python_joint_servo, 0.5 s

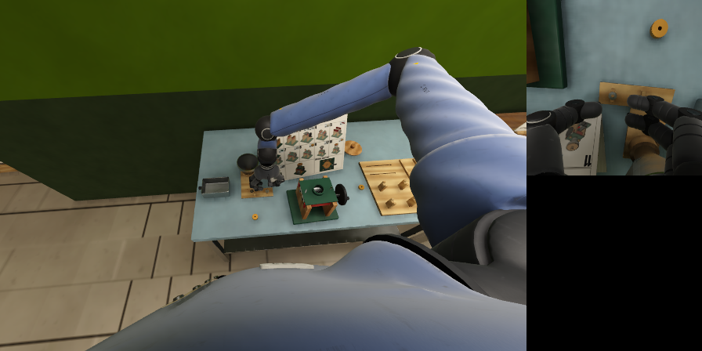R joints 81 33 -116 112 -64 -19 82, 590 -131 53, 0 0 -100, 8 100 0, 34, tips 0 -29 159, 15 28 161, -15 27 160. Torso joints 922. Base. Camera 126 -20 890, 53 -11 -84, -20 -98 0
arm.servo_j([1.407, 0.573, -2.016, 1.960, -1.122, -0.327, 1.428])
arm.gripper.move(0.034)
arm.move_thumb(0.000, -0.029, 0.159)
arm.move_index(0.015, 0.028, 0.161)
arm.move_middle(-0.015, 0.027, 0.160)
torso.move(0.922)
base.move(0.000, 0.000, 0.000)

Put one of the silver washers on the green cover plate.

arm.servo_j([1.415, 0.521, -2.024, 1.930, -1.114, -0.308, 1.200])
arm.gripper.move(0.028)
arm.move_thumb(0.000, -0.026, 0.158)
arm.move_index(0.015, 0.024, 0.159)
arm.move_middle(-0.015, 0.025, 0.159)
